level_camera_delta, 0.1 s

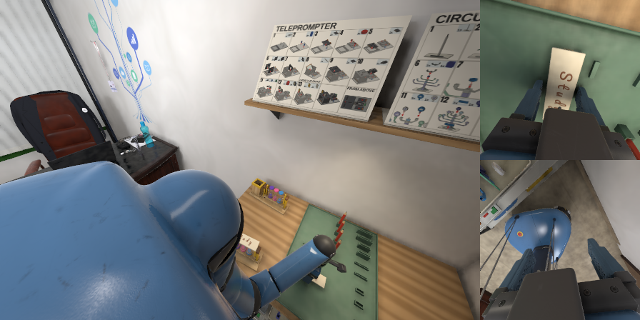R 278 762 -176, 0 100 0, 50 0 -87, 94. L 302 808 293, 0 100 0, 56 0 83, 60. Base. Head 60 35. Camera 1610, 0 57 82, 100 0 0

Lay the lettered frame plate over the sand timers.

R500500500 L500502500500500500500
